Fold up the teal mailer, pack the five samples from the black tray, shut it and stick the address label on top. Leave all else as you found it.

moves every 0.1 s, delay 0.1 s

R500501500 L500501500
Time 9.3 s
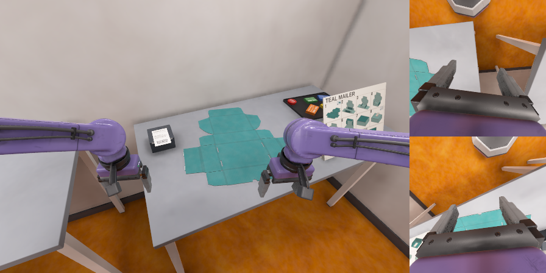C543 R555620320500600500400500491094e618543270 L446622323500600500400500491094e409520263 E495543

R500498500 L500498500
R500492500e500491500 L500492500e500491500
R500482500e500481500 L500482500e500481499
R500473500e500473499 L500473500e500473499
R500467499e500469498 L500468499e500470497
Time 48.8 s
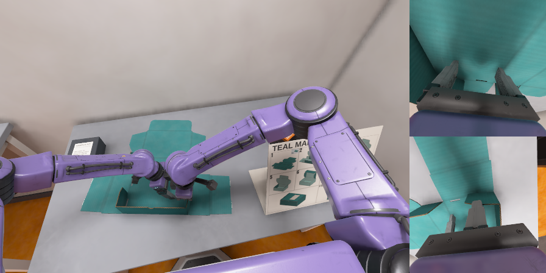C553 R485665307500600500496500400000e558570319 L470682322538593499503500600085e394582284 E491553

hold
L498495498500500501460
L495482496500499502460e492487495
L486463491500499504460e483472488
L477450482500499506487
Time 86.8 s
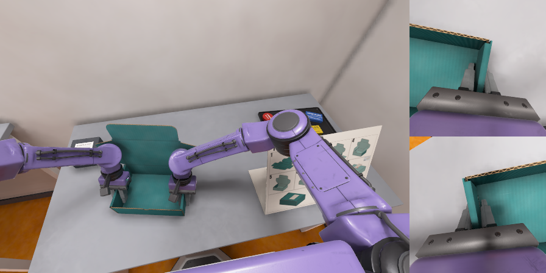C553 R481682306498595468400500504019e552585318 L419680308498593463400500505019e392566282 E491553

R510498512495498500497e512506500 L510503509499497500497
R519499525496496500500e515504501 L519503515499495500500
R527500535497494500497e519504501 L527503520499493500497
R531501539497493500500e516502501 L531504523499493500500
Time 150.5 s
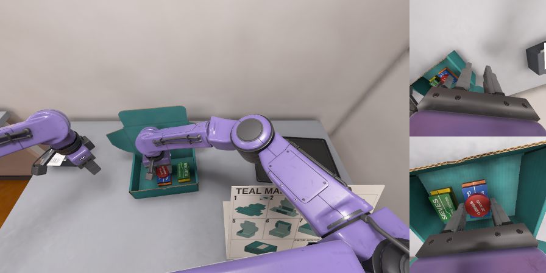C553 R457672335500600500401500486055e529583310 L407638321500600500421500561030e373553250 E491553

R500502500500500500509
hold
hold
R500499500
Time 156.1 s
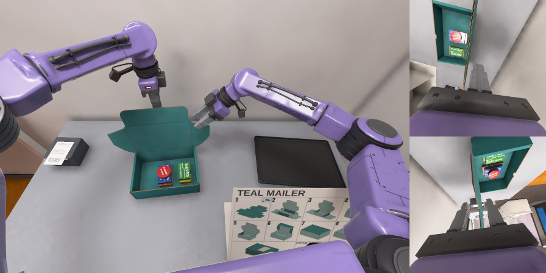C553 R492625361430571491513500401041e593584309 L460608364500600500487500599000e419546291 E491553

R473528494e483516504 L500500494
R475526494e483514504 L502500494500501500500
R482520496 L502501495
R490512498500501500500
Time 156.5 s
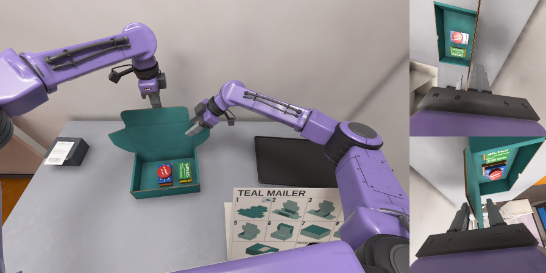C553 R484634359430571491512500401041e588589311 L461608362500600500488500599000e418545290 E491553

hold
hold
hold
hold
hold
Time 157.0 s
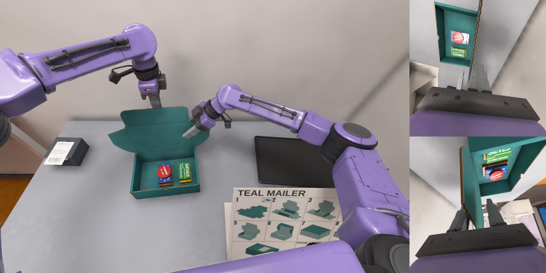C553 R482636358430571491512500401041e586590312 L461608361500600500489500599000e418544290 E491553

hold
hold
hold
R500501500500500500460
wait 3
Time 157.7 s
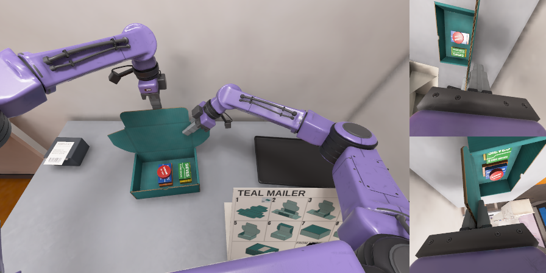C553 R482636358430571491512499401007e586590312 L461608361500600500489500599000e418544290 E491553

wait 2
L502502489
L503504479
L504508470503500500500
L503513468507500501500
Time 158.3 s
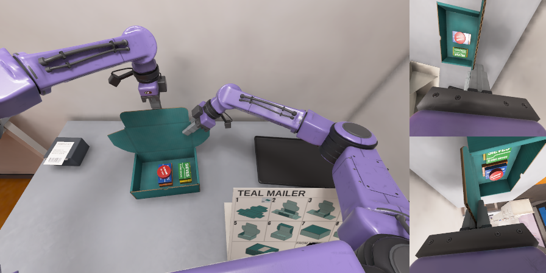C553 R482636358430571491512499401007e586590312 L461609358500600501489499599000e416543289 E491553

L503520469512500502500
L502528472515500502500e475492482
L501534479517500502500e479497486
L501537486517500502500
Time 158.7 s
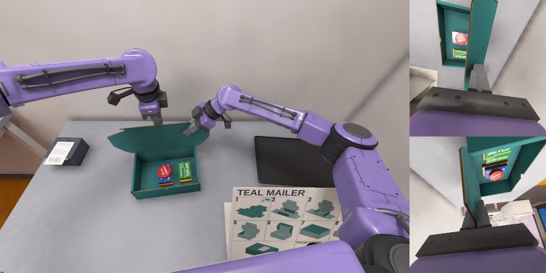C553 R482636358430571492512501401007e586590312 L462613349498599514488485598000e408539283 E491553

L500535494516501502500
L499530499513501502500
L499521501509501502500
hold
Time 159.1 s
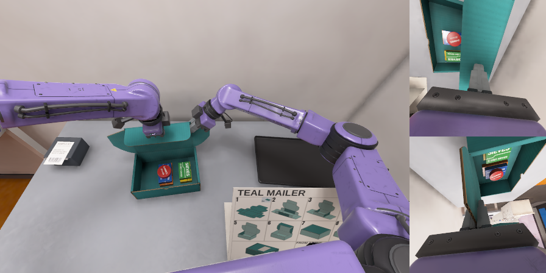C553 R482636358430571492512500401007e586590312 L463623347497595532489468594000e405538281 E491553

L499507500
hold
hold
R500501501499500500540 L496487504495500499540
R501500501499500500540 L491471508490499498540e496498496
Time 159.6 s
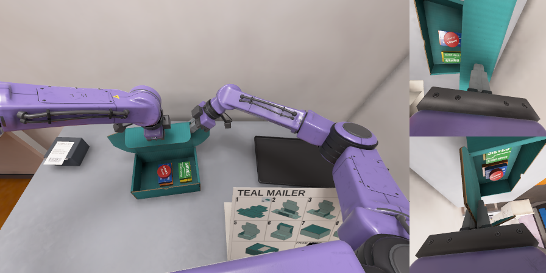C553 R482636358430571492512500401007e586590312 L463624347496594535489465593000e405538281 E491553

R505496502499500500540 L482458512486498496540e491499494
R511489502500500500528 L472458513485495493528e487502493
R521479503 L456466512484491488500e479508490
R530471505500501499500 L443476512483486484500e473514488
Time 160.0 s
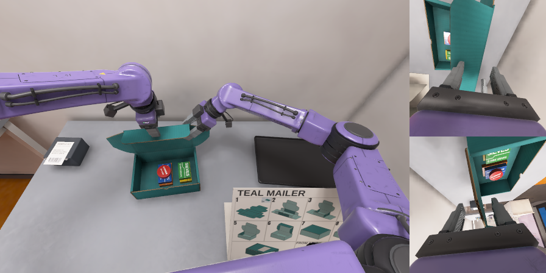C553 R483635359430571491512500401065e587589311 L458614349499597523486477596065e403538279 E491553

R536468508498504497500 L434486512484482482500e472519489
R537470512496509493500 L431495513485479483500e476521491
R535479517492516488500 L433505514488477486500
R532488521489522483500 L438513515490476490500
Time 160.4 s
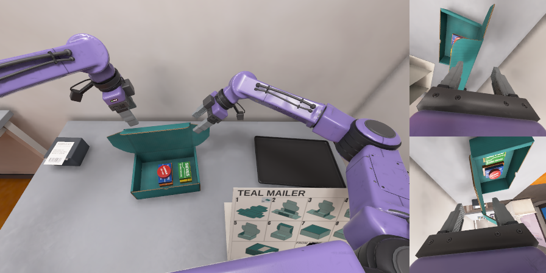C553 R493625361431572493508499400065e594584309 L440607353514599507467498594065e394543275 E491553

R529496525486527478500 L443518516493476493500
R526501526484531475500 L446521516494476496500
R525504526484532474500e473473513 L447524516495476497500
R524506525485532475500 L449526516495476498500
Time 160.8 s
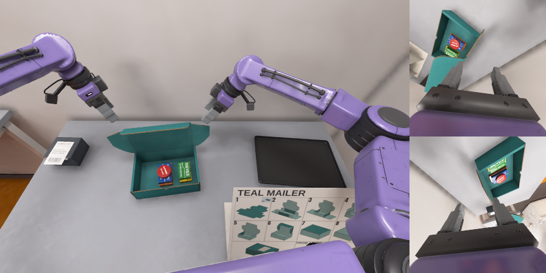C553 R503622368447585499480486403065e593575311 L420611358523597502444512582065e391548276 E491553

R521511521487527478500 L456531514496479498500
R517518516490522483500 L467537511497484498500
R511529509494514489500 L479546506498490499500e500526508
R506535504497507494500 L490550502
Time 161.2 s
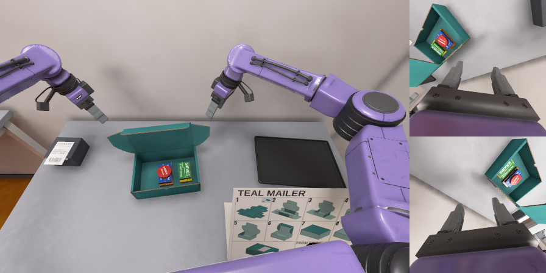C553 R510625375469595498446481418065e584569315 L406621363526597503427518566065e392555279 E491553

R502530500 L497540500
hold
hold
hold
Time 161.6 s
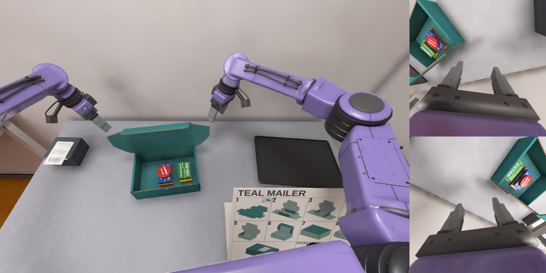C553 R512634376474597497440481422065e581571315 L403633363526596503424519562065e392561280 E491553

L500501499
hold
R499501497 L500502496
R499501491502499500500 L502501488502499500500
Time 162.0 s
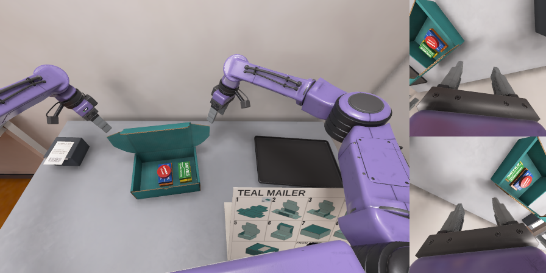C553 R512634376474597497441482422065e581571316 L403634364526597503424518562065e392561281 E491553

R498501485503499500500 L503501480503498500500
R499500481 L504500475
R499500478502499500500 L505501474502499500500
R500501477e516498494 L505501475
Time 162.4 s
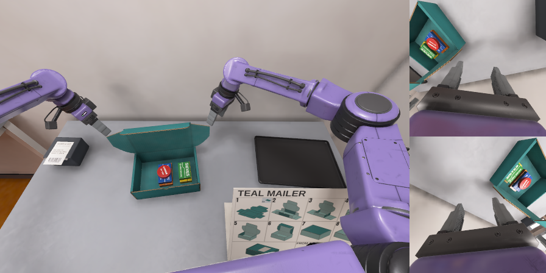C553 R511634372474597499441483421065e584570314 L404634359526597506423517562065e387558275 E491553

R499502475e516500494 L507502476e485494479
R497503473 L511502475e485496478
R492502470500498501500 L516502473500501500500
R485502468501496501500 L523502473501504500500
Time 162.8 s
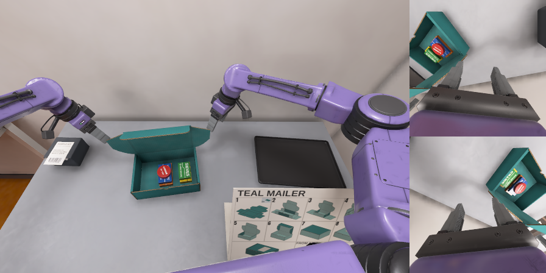C553 R511634365475597500442485420064e590570312 L405634351525597507423516562064e382556268 E491553

R479502471502490501500 L528501478503510500500
R476502478504483501500 L529502485504518500500
R474502485506475502500 L529502494506525499500
R471501492508471504500e487509506 L530502501508529498500
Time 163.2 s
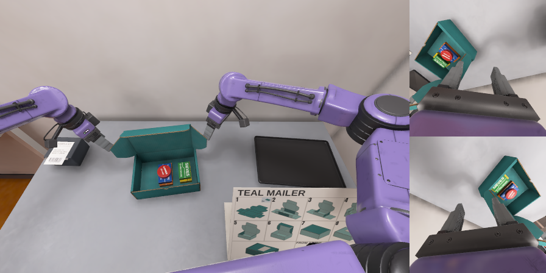C553 R506635356474597500449486415064e591569312 L412635344525597507429513569064e379555263 E491553

R469501496509468505500e485513507 L531501505509531497500
R469500499509468506500 L531500508510532497500
R470500501509468506500 L530499509511532497500
R470499502510469505500 L529499510511531497500
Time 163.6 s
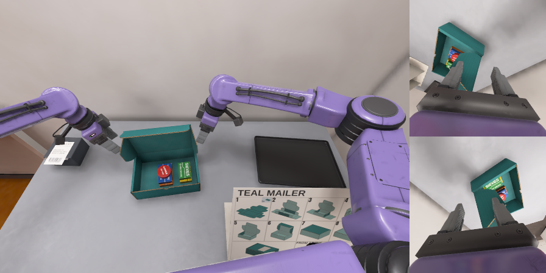C553 R497634354470595499481493402065e586572314 L422635344529596507456507589065e380557265 E491553

R475500501509474504500 L524499508510526498500
R483500500 L516500505
hold
R497500500501498501500 L503501500501502500500
